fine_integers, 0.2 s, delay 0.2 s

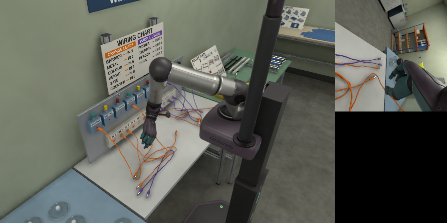R 419 232 165, 27 48 -84, -83 56 5, 12, tips 15 28 124, 15 65 125, 6 44 75, -10 40 66, -22 39 59. Base. Camera -252 930 1055, 49 -66 -58, -81 -59 0
41874,23177,16465,-12074,23252,4237,1174,1501,2761,12416,1537,6492,12527,590,4378,7456,-972,4022,6584,-2150,3905,5926,0,0,0

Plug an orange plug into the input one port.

41978,28927,10753,-17908,19801,6530,1173,1489,2783,12413,1465,6509,12548,579,4360,7445,-981,3994,6559,-2134,3909,5925,0,1,-1
